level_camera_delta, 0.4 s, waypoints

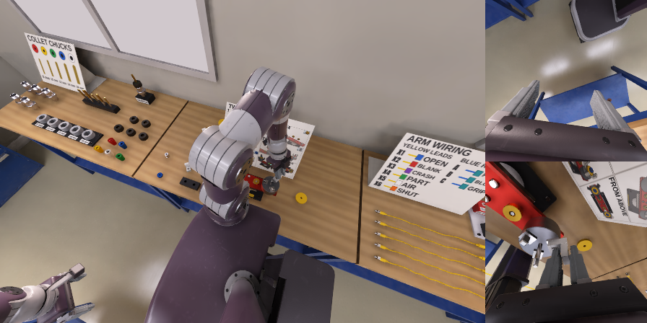R 166 708 334, 21 95 -25, 76 0 65, 17. L -497 680 -87, 0 100 0, 60 0 -80, 89. Base. Head -69 61. Camera 862, 0 87 49, 100 0 0

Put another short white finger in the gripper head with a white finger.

R500495500500500500501 L500500500 B500500500
